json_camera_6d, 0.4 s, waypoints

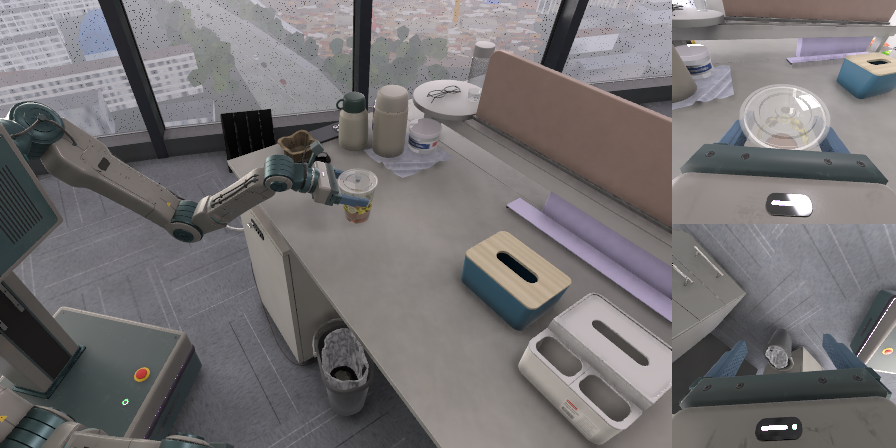R -170 451 718, 19 58 79, -98 8 18, 110. L 59 -85 1033, 92 16 36, 15 69 -71, 84. Camera 1503, -1 -72 -69
{"right": {"position": [-0.170, 0.451, 0.718], "rotation": [-0.039, 0.808, -0.588, -0.980, 0.082, 0.178], "gripper": 0.110}, "left": {"position": [0.059, -0.085, 1.033], "rotation": [0.361, -0.706, -0.609, 0.152, 0.689, -0.709], "gripper": 0.084}}

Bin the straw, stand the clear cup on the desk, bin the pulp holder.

{"right": {"position": [-0.170, 0.451, 0.718], "rotation": [-0.039, 0.808, -0.588, -0.980, 0.083, 0.179], "gripper": 0.110}, "left": {"position": [0.058, -0.078, 1.039], "rotation": [0.360, -0.707, -0.609, 0.152, 0.688, -0.709], "gripper": 0.080}}
